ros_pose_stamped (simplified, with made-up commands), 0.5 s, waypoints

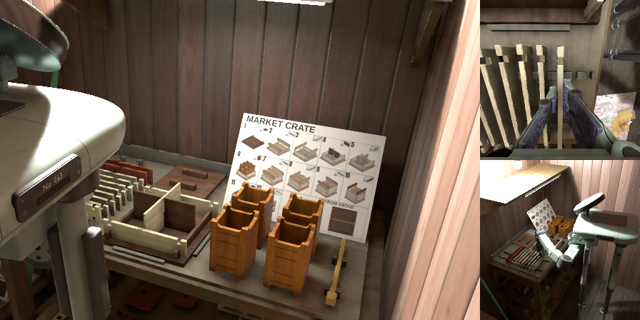R 502 122 70, 0 0 -100, -99 15 0, 8. Base. Camera -379 -470 663, 90 15 -41, 19 -98 6
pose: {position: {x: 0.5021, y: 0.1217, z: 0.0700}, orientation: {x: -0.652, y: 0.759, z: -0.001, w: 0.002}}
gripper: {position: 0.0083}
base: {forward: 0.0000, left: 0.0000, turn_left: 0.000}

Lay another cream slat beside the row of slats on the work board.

pose: {position: {x: 0.5021, y: 0.1216, z: 0.0595}, orientation: {x: -0.651, y: 0.759, z: -0.001, w: 0.002}}
gripper: {position: 0.0000}
base: {forward: -0.0002, left: -0.0001, turn_left: 0.000}
